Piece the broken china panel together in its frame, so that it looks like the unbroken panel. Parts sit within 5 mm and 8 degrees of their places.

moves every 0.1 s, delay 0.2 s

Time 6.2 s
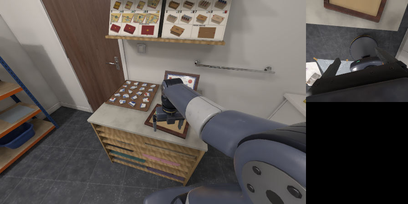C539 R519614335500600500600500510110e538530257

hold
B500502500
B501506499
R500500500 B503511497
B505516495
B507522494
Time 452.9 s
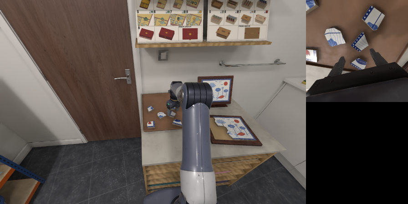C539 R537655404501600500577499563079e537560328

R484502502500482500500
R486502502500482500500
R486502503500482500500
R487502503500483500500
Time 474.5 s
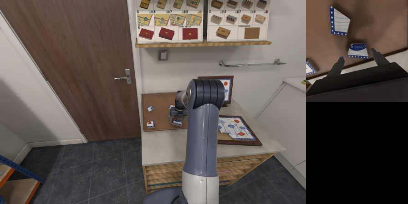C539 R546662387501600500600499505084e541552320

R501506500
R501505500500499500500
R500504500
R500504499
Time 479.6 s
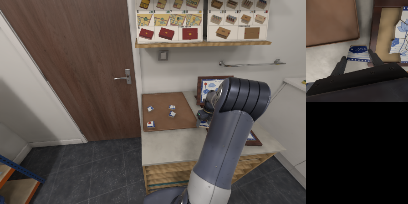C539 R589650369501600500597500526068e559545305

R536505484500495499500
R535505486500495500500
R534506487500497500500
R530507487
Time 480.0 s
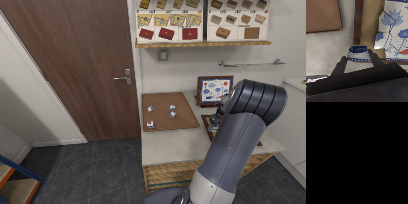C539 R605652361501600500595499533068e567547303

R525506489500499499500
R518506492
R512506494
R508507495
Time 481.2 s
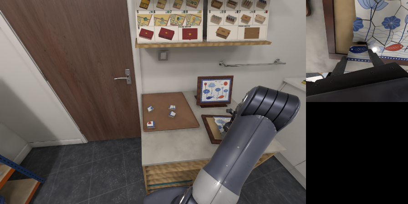C539 R621659355501600500594499535068e575551304

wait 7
R499499500
hold
hold
hold
R499500499
hold
R499501500
R500503501
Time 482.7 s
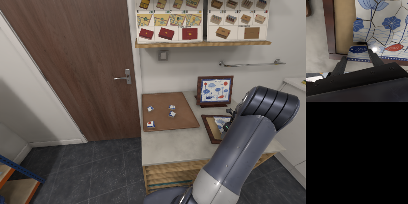C539 R621659355501600500594499535068e575551304

R500504501
R500504501
R500503501
R500503501
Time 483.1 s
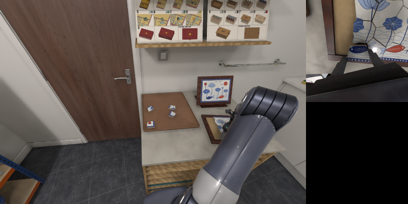C539 R621661356501600500594499535068e575552305

R500502501
R501501501
hold
R500499500
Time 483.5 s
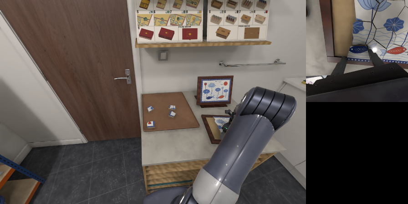C539 R621663356501600500594499535068e576553306

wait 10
R500498499
R501498499
R501498499
R501499499
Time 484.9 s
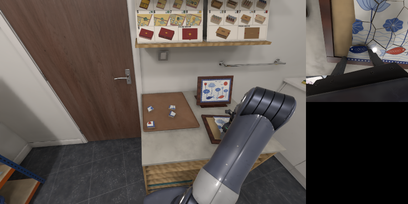C539 R621662356501600500594499535068e576553306

R501499500500499500500
hold
R500499500500500500500
hold
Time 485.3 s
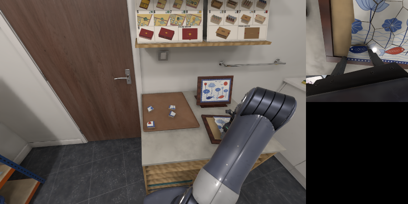C539 R622662356501600500593499536068e576553306

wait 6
R499499499500500500514
R499499499500500500509
hold
hold
R500499499
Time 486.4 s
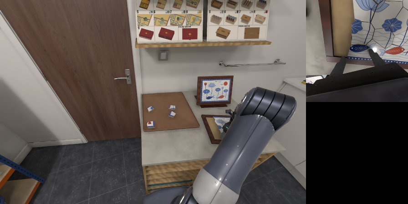C539 R622662356501600500593499535077e576553306

R500497499
R500494500
R500489500
R499486500
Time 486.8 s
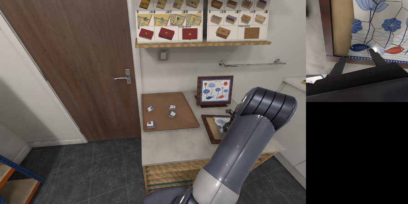C539 R622661356501600500593499536077e576552305

R499486500
R499489500
R500493500
R501496500
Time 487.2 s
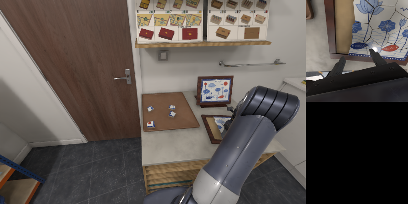C539 R622655356501600500593499536077e574550304

R500498499
hold
hold
hold
hold
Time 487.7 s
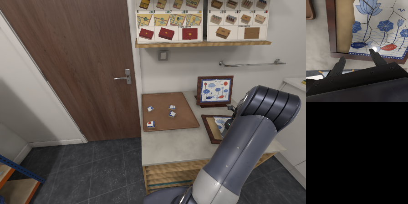C539 R622654356501600500593499536077e574550303

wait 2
R497499501500501500491
R493500503500502500500
R487500506500504500500
R481499509500506500500
R474498514500508500500
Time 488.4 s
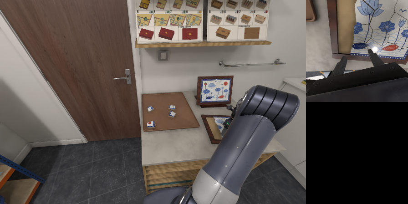C539 R619655358501600500595500532068e573550304

R468498518500510500500
R461498521501512500500
R456498524501513500500
R456499525500514500500
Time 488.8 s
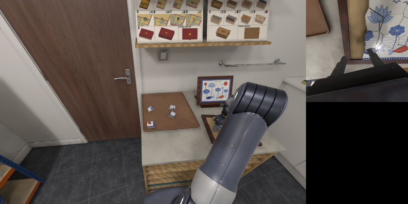C539 R605654366501600500598499518068e566548307

R456501525500514500500
R456500524500514500500
R454498524501514501500
R452497524501514501500
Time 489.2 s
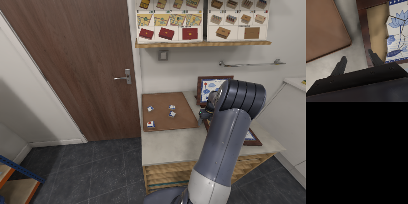C539 R585654377501600499600498496068e558549312

R453497523500514500500
R454498524500514500500
R454500525501514501500
R454501525501514501500
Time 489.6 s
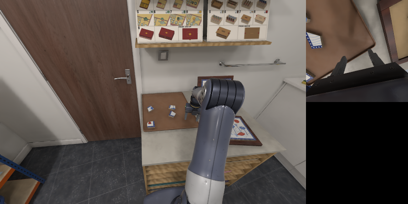C539 R564653388501600499597498475068e549551317

R456500524500514500500
R456499524500514500500
R455499523501515501500
R455499524501514501500
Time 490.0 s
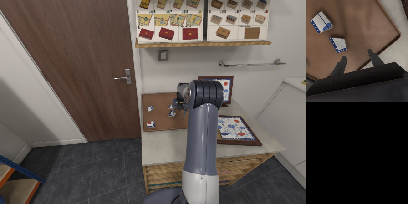C539 R544653399501600499589498454068e540556324

R455500525500514500500
R454502526500514500500
R456503525501513501500
R459503522501511501500
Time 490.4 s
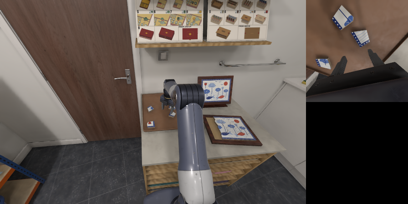C539 R524654410501600499577498436068e530565332

R462503520500509500500
R466504517
R470506514
R475506512501500501500
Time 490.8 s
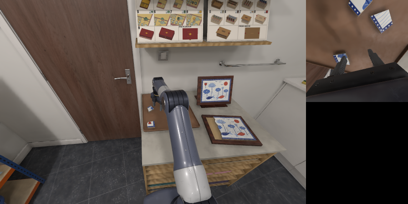C539 R507656419501600499568498426068e522577339

R480505511
R483505509
R487506507
R492506505
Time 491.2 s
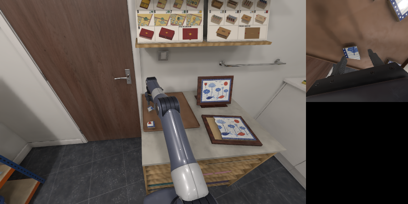C539 R497658424501600499567499426068e517588343

R495506504
R497505502
R498504500
R500502500
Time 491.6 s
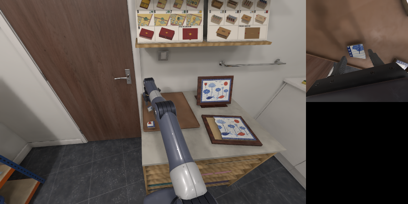C539 R494661426501600499568499426068e515595345

hold
hold
hold
hold
hold
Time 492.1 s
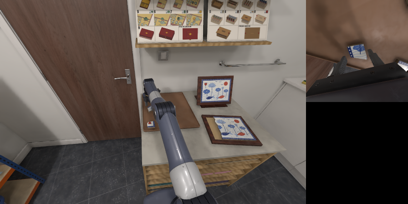C539 R494662427500600500568499426068e515596345

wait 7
R501499499
hold
hold
R502499498
R502501498
R501502498
R500504498
R500504499
